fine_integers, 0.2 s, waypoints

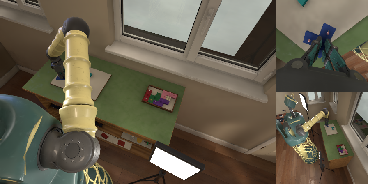R 725 219 115, 1 0 -100, -95 -30 -1, 12. Base. Camera -85 -411 1200, 57 3 -82, 13 -99 6
72527,21948,11541,-25322,18495,-99,1191,0,0,0

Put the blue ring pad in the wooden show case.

72955,17593,12618,-26790,16349,40,0,-4,0,4
